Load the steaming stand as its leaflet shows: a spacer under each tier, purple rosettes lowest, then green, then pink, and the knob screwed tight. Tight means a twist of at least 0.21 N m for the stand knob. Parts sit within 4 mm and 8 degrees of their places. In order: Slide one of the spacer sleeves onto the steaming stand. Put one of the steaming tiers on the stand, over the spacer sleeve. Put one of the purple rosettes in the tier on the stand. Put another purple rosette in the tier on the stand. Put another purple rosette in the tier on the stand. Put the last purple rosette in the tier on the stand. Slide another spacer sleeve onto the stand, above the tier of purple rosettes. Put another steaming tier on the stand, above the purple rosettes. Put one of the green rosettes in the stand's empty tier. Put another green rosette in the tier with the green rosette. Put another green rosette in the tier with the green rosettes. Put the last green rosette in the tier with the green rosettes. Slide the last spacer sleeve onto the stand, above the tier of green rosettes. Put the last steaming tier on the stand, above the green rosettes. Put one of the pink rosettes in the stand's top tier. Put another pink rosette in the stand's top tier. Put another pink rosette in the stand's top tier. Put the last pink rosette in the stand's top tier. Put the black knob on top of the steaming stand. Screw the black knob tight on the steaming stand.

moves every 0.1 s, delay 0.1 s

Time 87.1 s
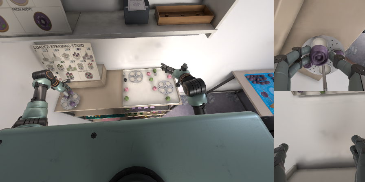C564 R559614352494542590400500494126t500425646i512574647m488574647e585621230 L361670332500600500554500416033t500526646i512475646m488475646e387604257

L501499498
hold
hold
hold
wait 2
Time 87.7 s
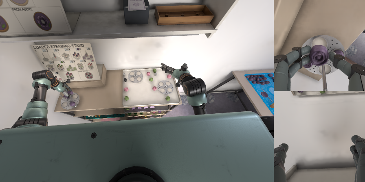C564 R559614352494542590400500494126t500425646i512574647m488574647e585621230 L361671332500600500554500416033t500526646i512475646m488475646e387604257

L501511498
L501522498
L501529498
L501527499
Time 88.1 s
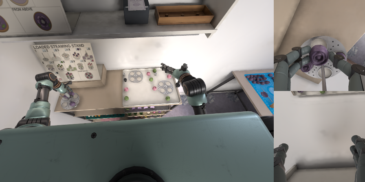C564 R559614352494542590400500494126t500425646i512574647m488574647e585621230 L361678332500600500554500416033t500526646i512475646m488475646e390606259

L500520499
L501514499
hold
L501501499
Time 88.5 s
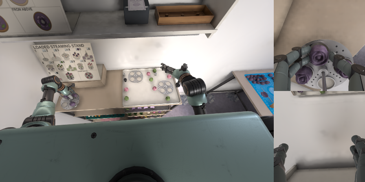C564 R559614352494542590400500494126t500425646i512574647m488574647e585621230 L361685331500600500554500416033t500526646i512475646m488475646e392607261

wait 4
Lt500494498i500504499m500504499
Lt500499500i500501500m500501500
Lt500502500i500498500m500498500
Lt500503500i500497500m500497500
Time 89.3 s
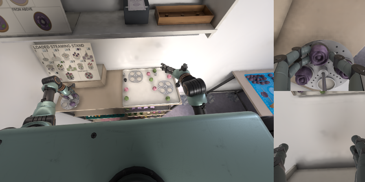C564 R559614352494542590400500494126t500425646i512574647m488574647e585621230 L361685332500600500554500416035t500527646i512475646m488475646e392607261

Lt500503500i500496500m500496500
Lt500504500i500495500m500496500
hold
Li500498500
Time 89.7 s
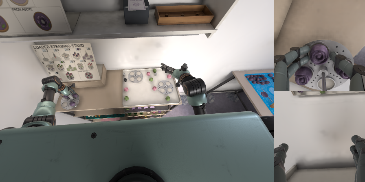C564 R559614352494542590400500494126t500425646i512574647m488574647e585621230 L361685332500600500554500416042t500530646i512471646m488471646e392607261

L501492499
L501481499500501500500
L504473498500504500500
L510471495500509500500
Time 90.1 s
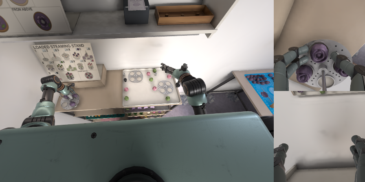C564 R559614352494542590400500494126t500425646i512574647m488574647e585621230 L361681332500600500554500416046t500532646i512469646m488470646e390607258

L517476493500513501500
L520485492499516501500
L522492492499518501500
L523495493499518501500
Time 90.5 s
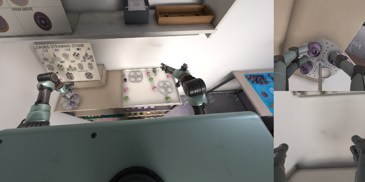C564 R559613352494542590400500494126t500425646i512574647m488574647e585621230 L368672329498600500536500407046t500532646i512469646m488470646e389608252

L523496493499518501500
L523496492500519502500
L522495491500519502500
L522495491500519501500
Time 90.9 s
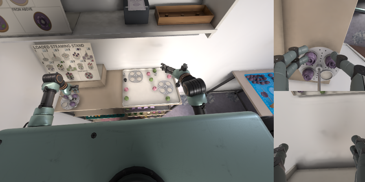C564 R559614352494542590400500494126t500425646i512574647m488574647e585621230 L375671327496600500514500401046t500532646i512469646m488470646e391610248

L522495492500518501500
L522496492500518501500
L522495492500518502500
L522495492500518502500
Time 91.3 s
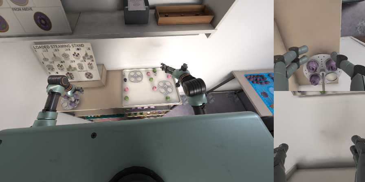C564 R559614352494542590400500494126t500425646i512574647m488574647e585621230 L385669323494600502484500401046t500532646i512469646m488470646e394613242

L523496492500518501500
L522496492500518501500
L519496492500516501500
L515496494500513501500
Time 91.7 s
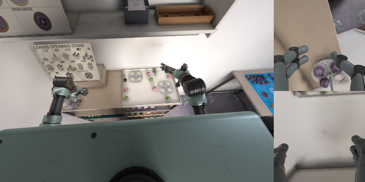C564 R559614352494542590400500494126t500425646i512574647m488574647e585621230 L393668321492600503462500407046t500532646i512469646m488470646e397615239

L509497496500508501500
L504499498
L501499499
hold
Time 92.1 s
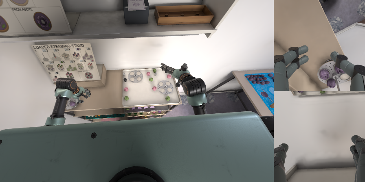C564 R559614352494542590400500494126t500425646i512574647m488574647e585621230 L397667319491600504450500413046t500532646i512469646m488470646e400617237

hold
hold
hold
B501496494
B504489484
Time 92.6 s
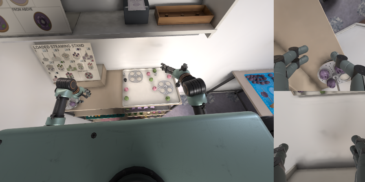C564 R559614352494542590400500494126t500425646i512574647m488574647e585621230 L397667319492600504450500413046t500532646i512469646m488470646e400617237

B507481472
B510474460
B512466450
B514459439
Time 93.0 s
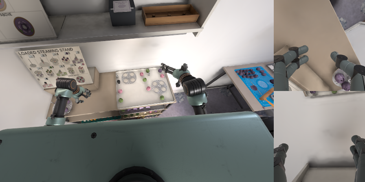C564 R560613353495542590400500494126t500425646i512574647m488574647e585621232 L398667320492600505450500413046t500532646i512469646m488470646e399617235

B515455433
B516450425
B517446420
B516446419
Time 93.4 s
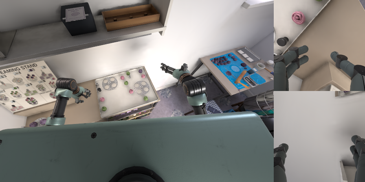C564 R560613352494542590400500494126t500425646i512574647m488574647e586621230 L398667319492600504450500413046t500532646i512469646m488470646e401617237

B517445418
B517444418
B517447422
B515451426
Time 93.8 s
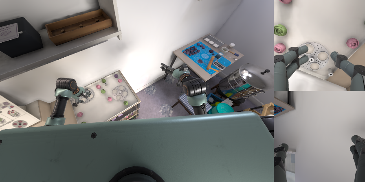C564 R559614352494542590400500494126t500425646i512574647m488574647e582621231 L397667319491600504450499413046t500532646i512469646m488470646e397616233

B514455431
B513459438
B512467450
B510474460
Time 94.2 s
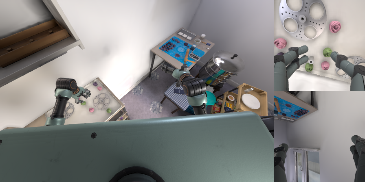C564 R559614352494542590400500494126t500425646i512574647m488574647e584621229 L397667319491600504450499413046t500532646i512469646m488470646e398616237

B507480470
B504489483
L498500498
hold
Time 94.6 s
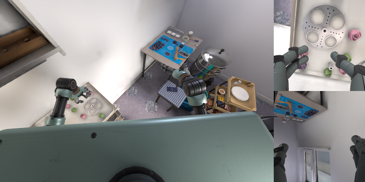C564 R559614352494542590400500494126t500425646i512574647m488574647e583621229 L397667319491600504450499413046t500532646i512469646m488470646e398617237

hold
hold
hold
hold
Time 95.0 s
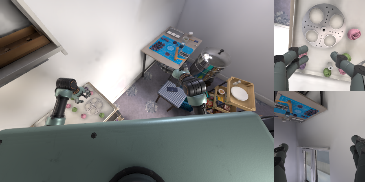C564 R559613353494542590400500494126t500425646i512574647m488574647e585621230 L398667319492600504450500413046t500532646i512469646m488470646e400617238

hold
hold
hold
hold
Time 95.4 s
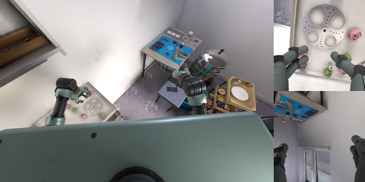C564 R559614352494542590400500494126t500425646i512574647m488574647e584621230 L397667319491600504450500413046t500532646i512469646m488470646e400617237

L496501505500504500500
L493503512500508501500
L488504520501512501500
L485505524501515501500
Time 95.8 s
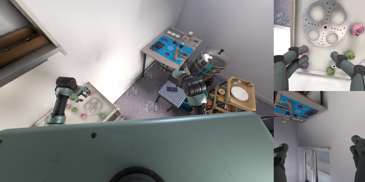C564 R559614353494542590400500494126t500425646i512574647m488574647e585621230 L395669324491599505442499419046t500532646i512469646m488470646e400617242

L483506526501517501500
L483507527501518501500
L482507526502517501500
L482506526502517501500
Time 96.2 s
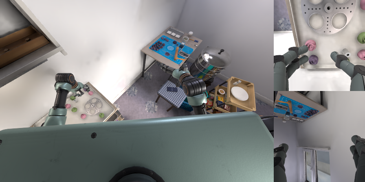C564 R559614352494542590400500494126t500425646i512574647m488574647e585621230 L388672335492599509424500435046t500532646i512469646m488470646e401616251

L482506526502517501500
L483506527502518501500
L484506526502517501500
L484506525502516501500
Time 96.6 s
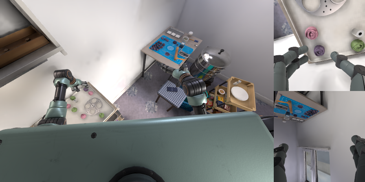C564 R559614352494542590400500494126t500425646i512574647m488574647e585621230 L380675347494599512410500455046t500532646i512469646m488470646e401613262

L487505520502513501500
L491503514501509501500
L495500507501505501500
hold
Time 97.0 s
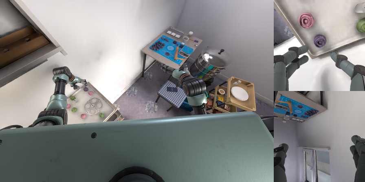C564 R559614352494542590400500494126t500425646i512574647m488574647e585621230 L376677354495599515405500469046t500532646i512469646m488470646e402610269

hold
hold
L501512498t500501499i500498500m500498500
L502524498
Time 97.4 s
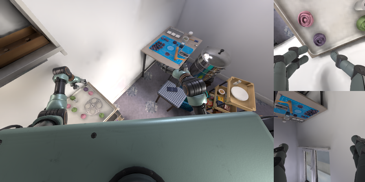C564 R559614352494542590400500494126t500425646i512574647m488574647e585621230 L376678354495599515405500469046t500532646i512469646m488469646e402610269

L502531498t500501500
L501529499
L501524499
L501519499
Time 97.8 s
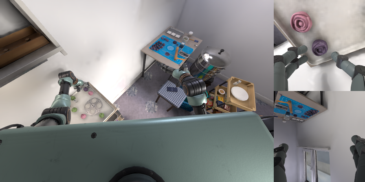C564 R559614352494542590400500494126t500425646i512574647m488574647e585621230 L377690353495599515405500469049t500534646i512468646m488468646e405610272

L501514499
L501510499
L500505499
L500501499
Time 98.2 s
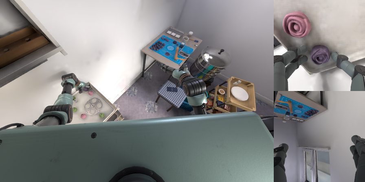C564 R559614352494542590400500494126t500425646i512574647m488574647e585621230 L377695353495599515405500469049t500534646i512468646m488468646e407610275

hold
hold
Lt500491500i500508500m500508500
Lt500498499i500501500m500501500
Lt500494499i500505500m500504500
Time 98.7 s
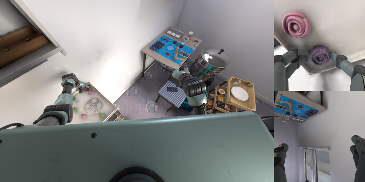C564 R559614352494542590400500494126t500425646i512574647m488574647e585621230 L377695353495599515405500469041t500529646i512470646m488472646e407610275

Lt500491498i500508499m500507499
Lt500488497i500510498m500509498
Lm500508498
Lt500491498i500507499m500509498
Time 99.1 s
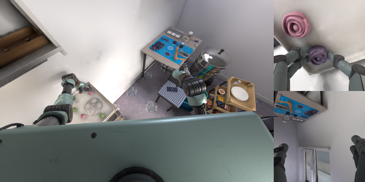C564 R559614352494542590400500494126t500425646i512574647m488574647e585621230 L377695353495599515405500469033t500524644i512474646m488474646e407610275

Li500507499
L500493499t500495499i500504500m500506499
L500482499
L499471494500503500500
L499464485500507500500
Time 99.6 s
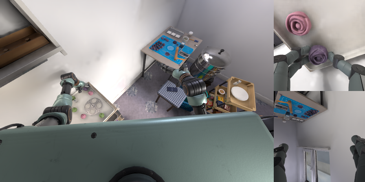C564 R559614352494542590400500494126t500425646i512574647m488574647e585621230 L376689352495599515405500470033t500525645i512474646m488474646e405611271

L499465474500512500500
L498471465500516500500t500492498i500506499m500507499
L498478461500518499500i500507498m500508498
L498479459500519499500t500491497
